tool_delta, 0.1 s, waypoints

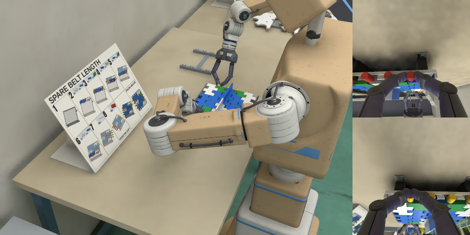R 186 907 1408, -21 87 -45, 90 0 -43, 0, tips 0 -8 146, 0 4 147. L 82 907 1182, 29 71 64, -91 0 41, 7, tips 0 11 145, 0 -12 145. Base. Camera 1830, 0 61 79, 100 0 0

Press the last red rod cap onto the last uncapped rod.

R499500501499499499500t500506498i500491496 L499501499500501500493t500485492i500523489 B500499500
